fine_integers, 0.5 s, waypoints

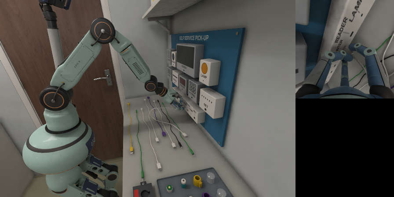R 627 38 124, 73 -4 -68, -67 10 -73, 21, tips 0 14 126, 18 10 147, -18 10 147. Base. Camera 319 -678 539, 12 90 -42, 98 -17 -9
62732,3785,12398,-16265,18319,-7604,2113,0,1420,12558,1782,987,14708,-1837,1043,14669,0,0,0

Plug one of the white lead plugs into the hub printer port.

61974,3903,11922,-16267,18314,-7608,2146,0,1425,12279,1787,1004,14704,-1868,1008,14675,-12,0,0
